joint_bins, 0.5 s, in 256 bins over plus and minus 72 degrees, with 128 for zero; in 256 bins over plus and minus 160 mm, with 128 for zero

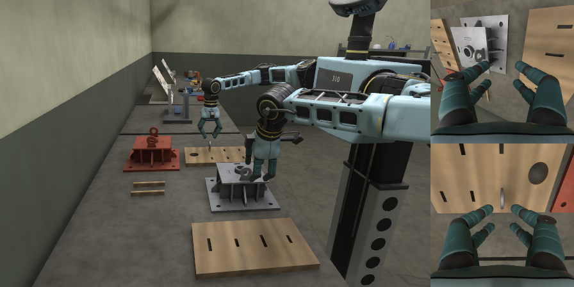R joints 65 75 -73 102 82 -83 27, 448 -385 89, 1 0 -100, 100 0 1, 28, tips 19 -22 131, 19 22 131, -19 21 131, -19 -22 131. L joints 101 72 -103 124 109 -67 -43, 391 171 180, -1 -44 -90, 1 90 -44, 40, tips 19 28 131, 19 -28 131, -19 -28 131, -19 28 132. Torso joints 735. Base. Camera 607 815 498, -14 -93 -35, -99 14 3

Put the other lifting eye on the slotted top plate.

123 126 126 125 125 134 127 42 128 132 128 128 124 128 128 124 128 128 132 128 128 128 128 128 128 128 128 90 128 128 128 128 128 128 128 128 128 128 128 128 128 128 128 128
